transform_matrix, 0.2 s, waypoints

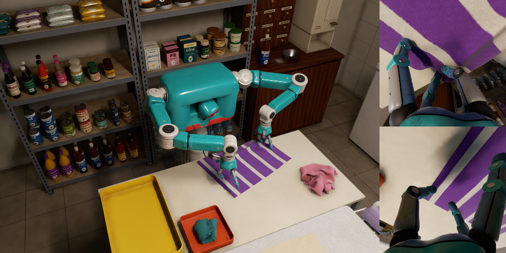R 505 -49 82, 0 0 -100, -10 99 0, 36, tips 0 -25 123, 96 0 109, 0 25 123, -96 0 108. L 300 293 19, 1 0 -100, 16 -99 0, 0, tips 0 5 124, 75 0 122, 0 -8 126, -75 0 122. Base. Camera 1437 -592 1307, -72 27 -64, 37 93 -2
right matrix: -0.995 -0.102 -0.004 0.505 -0.102 0.995 -0.003 -0.049 0.004 -0.003 -1.000 0.082; gripper: 0.036; thumb: 0.000 -0.025 0.123; index: 0.096 0.000 0.109; middle: 0.000 0.025 0.123; ring: -0.096 0.000 0.108
left matrix: 0.987 0.163 0.005 0.300 0.163 -0.987 0.001 0.293 0.005 0.000 -1.000 0.019; gripper: 0.000; thumb: 0.000 0.005 0.124; index: 0.075 0.000 0.122; middle: 0.000 -0.008 0.126; ring: -0.075 0.000 0.122
base: 0.000 0.000 0.000

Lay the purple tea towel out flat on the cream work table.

right matrix: -0.984 -0.180 0.003 0.520 -0.180 0.984 0.001 -0.034 -0.003 0.000 -1.000 0.066; thumb: 0.000 -0.026 0.123
left thumb: 0.000 -0.011 0.114; middle: 0.000 0.018 0.108
